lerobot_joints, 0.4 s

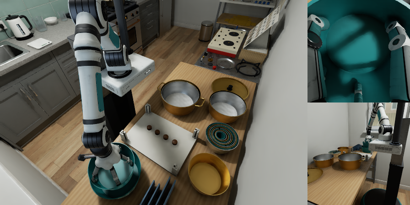R joints 50 31 108 0 41 -131, 388 -392 141, 0 0 -100, 16 99 0, 148, tips 0 -87 144, 80 -27 150, 48 64 151, -48 63 152, -78 -27 151. Torso joints 763. Base. Camera 706 -472 835, -43 52 -74, 79 61 -3
{"j1.pos": 50.2, "j2.pos": 30.9, "j3.pos": 108.2, "j4.pos": 0.3, "j5.pos": 40.7, "j6.pos": -131.0, "grip.pos": 93, "thumb_x.pos": 0.0, "thumb_y.pos": -86.8, "thumb_z.pos": 144.5, "index_x.pos": 79.5, "index_y.pos": -26.7, "index_z.pos": 149.8, "middle_x.pos": 48.2, "middle_y.pos": 63.8, "middle_z.pos": 151.2, "ring_x.pos": -47.6, "ring_y.pos": 63.0, "ring_z.pos": 151.7, "little_x.pos": -77.9, "little_y.pos": -26.6, "little_z.pos": 150.6, "t1.pos": 762.9, "forward.pos": 0.0, "left.pos": 0.0, "turn_left.pos": 0.0}

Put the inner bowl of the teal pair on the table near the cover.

{"j1.pos": 42.9, "j2.pos": 20.9, "j3.pos": 115.6, "j4.pos": 0.2, "j5.pos": 43.5, "j6.pos": -123.7, "grip.pos": 100, "thumb_x.pos": 0.0, "thumb_y.pos": -119.7, "thumb_z.pos": 126.2, "index_x.pos": 121.9, "index_y.pos": -39.8, "index_z.pos": 118.4, "middle_x.pos": 74.8, "middle_y.pos": 104.3, "middle_z.pos": 118.5, "ring_x.pos": -74.7, "ring_y.pos": 103.7, "ring_z.pos": 118.2, "little_x.pos": -122.3, "little_y.pos": -39.7, "little_z.pos": 118.4, "t1.pos": 762.9, "forward.pos": -0.1, "left.pos": 0.0, "turn_left.pos": 0.0}
